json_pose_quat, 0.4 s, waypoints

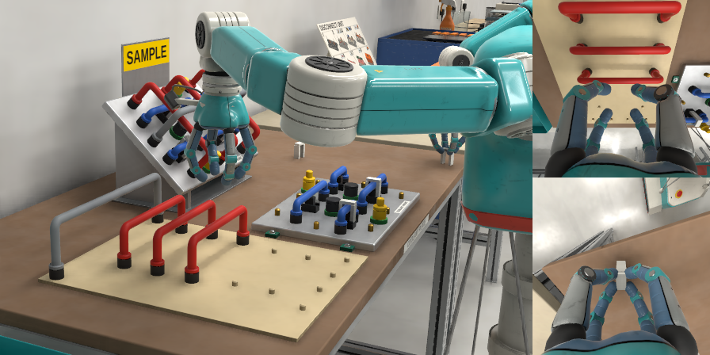R 270 -480 35, 0 0 -100, 89 46 0, 17, tips 0 -15 121, 16 0 122, 0 15 122, -15 0 122. L 468 347 147, 0 0 -100, 71 -70 0, 41, tips 0 27 123, 28 0 123, 0 -28 123, -28 0 123. Base. Camera -67 1396 477, 38 -88 -27, -91 -41 3
{"right": {"position": [0.270, -0.480, 0.035], "rotation": [0.002, -0.517, -0.856, 0.001], "gripper": 0.017, "thumb": [0.000, -0.015, 0.121], "index": [0.016, 0.000, 0.122], "middle": [0.000, 0.015, 0.122], "ring": [-0.015, 0.000, 0.122]}, "left": {"position": [0.468, 0.347, 0.147], "rotation": [0.001, -0.923, -0.384, 0.000], "gripper": 0.041, "thumb": [0.000, 0.027, 0.123], "index": [0.028, 0.000, 0.123], "middle": [0.000, -0.028, 0.123], "ring": [-0.028, 0.000, 0.123]}, "base": [0.000, 0.000, 0.000]}

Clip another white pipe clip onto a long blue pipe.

{"right": {"position": [0.269, -0.479, 0.038], "gripper": 0.002, "thumb": [0.000, 0.005, 0.108], "index": [-0.014, 0.000, 0.099], "middle": [0.000, -0.017, 0.097], "ring": [0.017, 0.000, 0.098]}}
